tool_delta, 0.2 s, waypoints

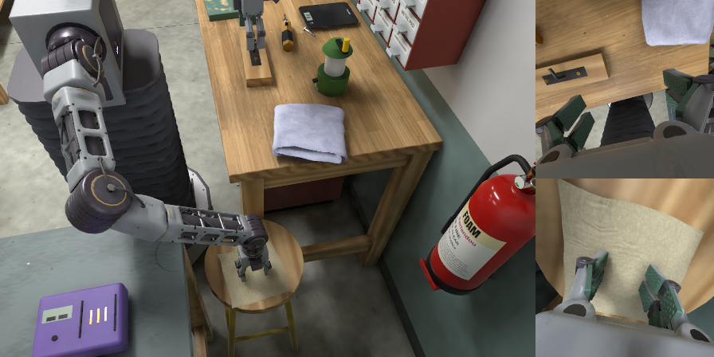R -37 1145 524, 0 100 -1, 95 0 30, 62. L -43 658 1031, 0 100 0, 21 0 -98, 112. Camera 1798, 1 79 61, 100 -1 0

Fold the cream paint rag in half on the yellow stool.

R501499500500500500500 L500500500500500500500
